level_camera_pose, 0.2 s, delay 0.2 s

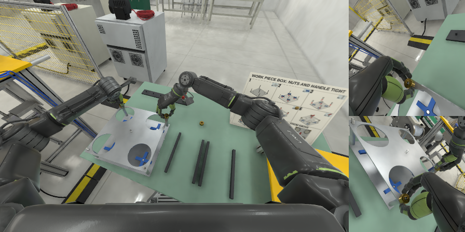R -41 486 388, 0 100 -1, -98 0 -18, 21, tips 15 29 124, 24 66 125, 6 65 125, -10 40 66, -22 39 60. L -304 483 465, 1 100 2, 64 0 -77, 21, tips 15 -29 124, 24 -65 125, 7 -65 125, -10 -40 66, -22 -39 60. Base. Head 0 52. Camera 591, 0 79 62, 100 0 0
R490621347500600499402500482021t500500500i500500500m500500500r500500500l500500500 L424621366501600502564500423021t500500500i500500500m500500500r500500500l500500500 B500500500 E500500

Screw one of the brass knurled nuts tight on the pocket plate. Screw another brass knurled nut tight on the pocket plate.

R490621347500600499404500526013t501508498i499496499m500495499l501500499 L424621366501600501520501402011t501490498i500505499m499505498r500500499l500500498
